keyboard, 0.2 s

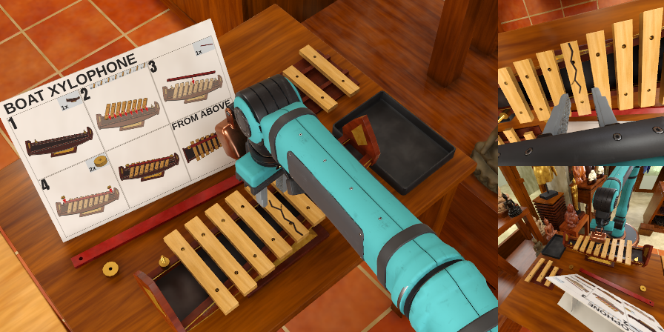R -14 975 614, -1 100 0, -76 -1 -65, 34. Camera 1140, -4 82 57, 100 5 0

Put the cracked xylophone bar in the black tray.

> d1 f14
